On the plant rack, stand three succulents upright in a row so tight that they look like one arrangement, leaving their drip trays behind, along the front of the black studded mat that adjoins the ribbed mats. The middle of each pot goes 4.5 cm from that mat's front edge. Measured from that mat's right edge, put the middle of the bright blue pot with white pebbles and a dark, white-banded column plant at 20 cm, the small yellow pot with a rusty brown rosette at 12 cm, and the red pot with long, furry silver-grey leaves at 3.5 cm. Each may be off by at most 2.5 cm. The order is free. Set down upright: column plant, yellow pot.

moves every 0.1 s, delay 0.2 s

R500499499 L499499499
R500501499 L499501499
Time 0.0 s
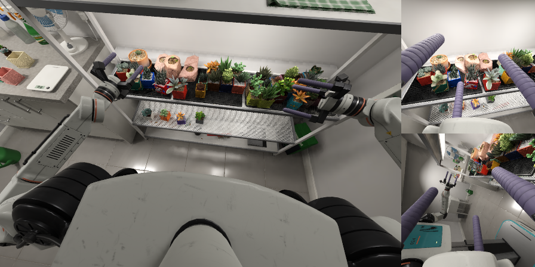C565 R585598335415518549552533579116e647584206 L422602376529507595594478473116e357609229

R499507499e500507501 L500507499e500508501
R499514499e500516501 L500515499e500517501
R500520499e500520501 L500521499e500522500
R500524499e500520501 L500524499e502523499
R499521499e500518501 L499520499e501521500
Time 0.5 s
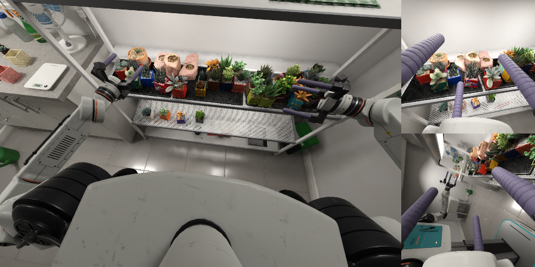C565 R585599335415518549552533579116e647584206 L422603376529507595594478473116e358610229

R499519499e501518501 L499518499e500519500
R499519498e500518501 L500519498e500519501
R500517499e500518500 L500518499e499519501
R500517499e500519501 L499518499e499519501
R500518499e500520501 L499518499e499519501
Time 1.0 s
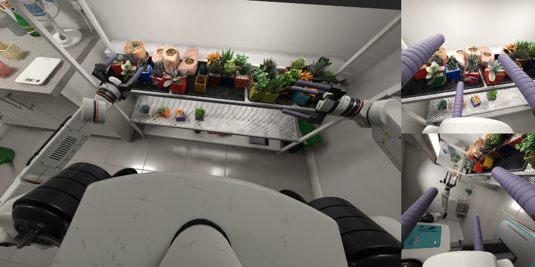C565 R585600335415518549552533579116e647584206 L422604376529507595594478473116e358610229

R499519499e500520501 L500519499e500520501
R499516499e500519501 L500516499e499518501
R500509499e500516500 L499509499e497513502
Le498505502
hold
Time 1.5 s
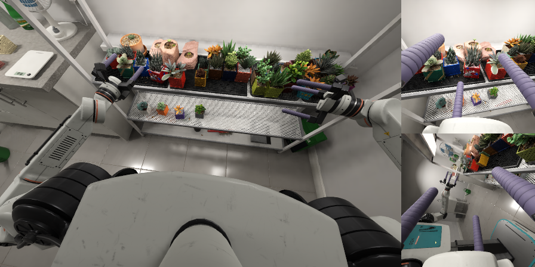C565 R585599335415518549552533579116e647584206 L422602376529507595594478473116e358609229

hold
hold
L500500499
L500500499500501501500
L500500500500502503500
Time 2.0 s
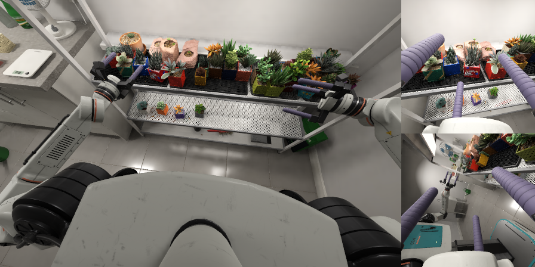C565 R585598335415518549552533579116e647584206 L422602376529507595594478473116e358609229

L501501502499504505497
L502502503499507508500
L503503503498509511495
L505503503498509511500
L507503503498508511497e489464517
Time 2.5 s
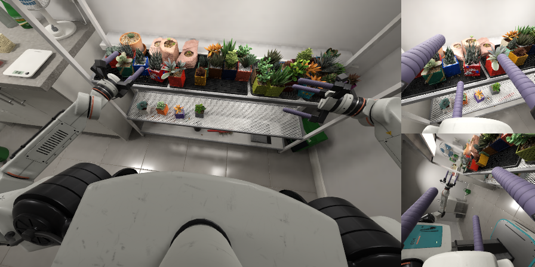C565 R585598335415518549552533579116e648584206 L423603378537513592593489464111e351595233

L508502502498508510500e492469516
L508502501498507510500e495473516
L509502501498506510497e496475516
L514502501497507511500e497476520
L519503501496508513496e498481523
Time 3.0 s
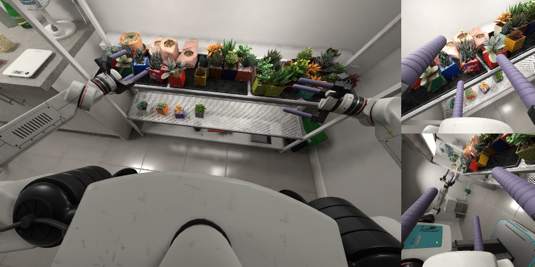C565 R585598335415518549552533579116e648584206 L427605379546525585587506451105e347578241

R500500499 L523503500495507515500
L527503498495506515496
L534503497495505515500
L538503496495504515495
L541503496496501514500
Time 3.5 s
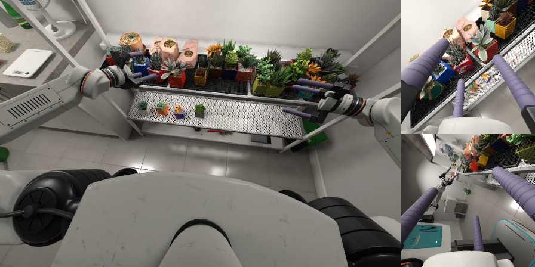C565 R585599335415518549552533579116e648584206 L442607379547545576576524439097e347570257

L543503496496499513495
L543502496496498511500e520487558
L542502496497497509500e523491556
L539504496498495507500e529490555
L537504497499494505500e534489553
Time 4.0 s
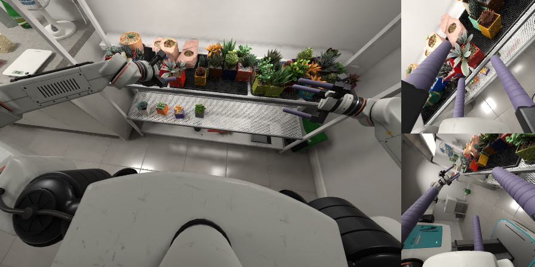C565 R585598335415518549552533579116e647584205 L466609377534560572569536437087e356564286

L537504498499494504500
L536506500500493504500
L535508502501492503500
L534511507502491501500e548503542
L531516512504490499500e549507537
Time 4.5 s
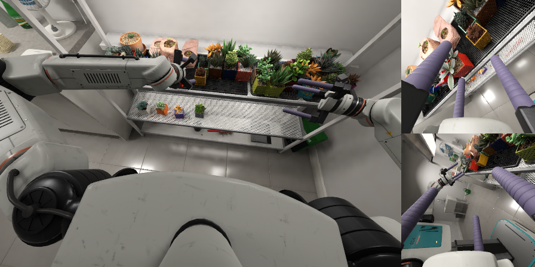C565 R585599335415518549552533579116e647584205 L486613377520563575574541446087e378558313

L522516513505491497500e538504526
L510512512504494497500e523502514
L501506507503497498500
L498502502
hold
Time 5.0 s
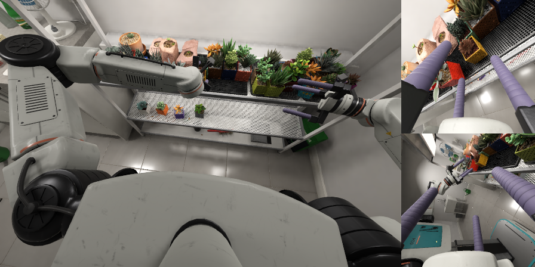C565 R585599335415518549552533579116e647584205 L497620383511557581582541460087e394560325

hold
hold
hold
hold
L498498498
hold
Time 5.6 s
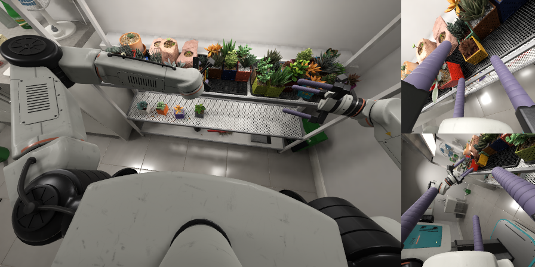C565 R585599335415518549552533579116e647584205 L497621384511557581582541460087e394561325

hold
L499503505
L501507511
L502512516
L502514520
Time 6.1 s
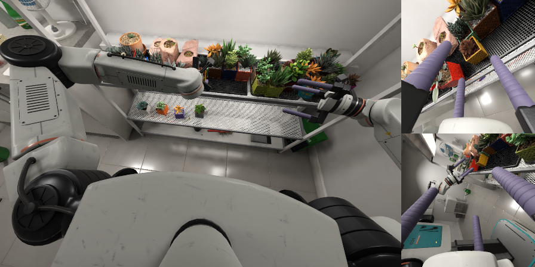C565 R585599335415518549552533579116e647584205 L497622385511557581582541460087e395562326

L501515522
L502514521
L502512517
L501509513
L500507511
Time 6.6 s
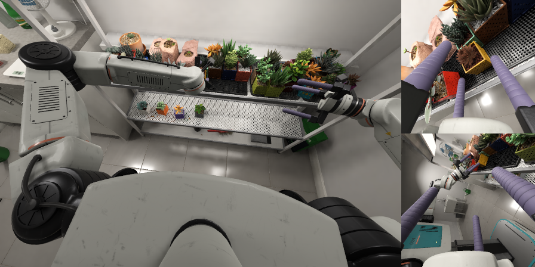C565 R585599335415518549552533579116e647584205 L499630397511557581582541460087e399567328

L500506508
L500503504
hold
hold
L498498499500500500473
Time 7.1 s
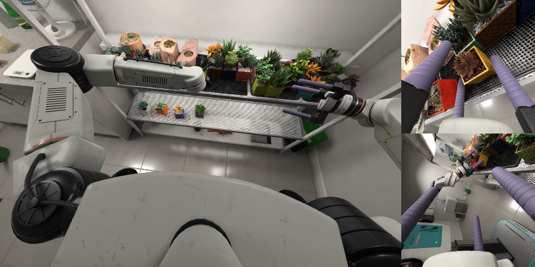C565 R585599335415518549552533579116e647584205 L499634402511557581582541460087e400569328

hold
hold
hold
L499498499
L499491499
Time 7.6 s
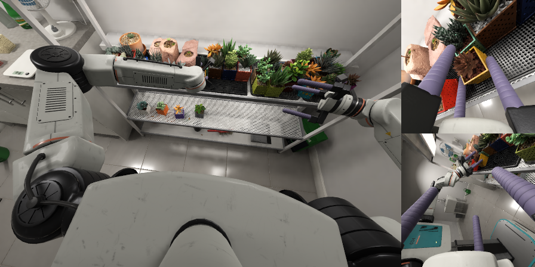C565 R585599335415518549552533579116e647584205 L499633402511557581582541460069e400568328

L499484499
L499480498
L499481497
L499488497
L499496498
